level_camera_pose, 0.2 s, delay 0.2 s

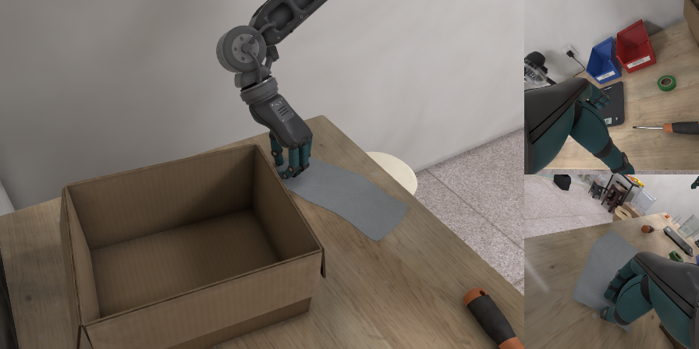R 74 539 608, 1 100 1, 77 0 -64, 15, tips 15 30 125, 21 60 126, 4 60 125, -12 58 122. L 438 330 239, 0 100 0, 62 0 78, 96, tips 15 12 123, 21 -106 124, 4 -106 125, -13 -107 122. Base. Camera 554, 4 68 73, 100 -5 0
R518635402501600501577500436015t500500500i500500500m500500500r500500500 L609582310500600500562500578096t500500500i500500500m500500500r500500500 B500500500

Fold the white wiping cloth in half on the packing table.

R520636401501600501577500436000t500509500i500491500m500492500r500490500 L610582310
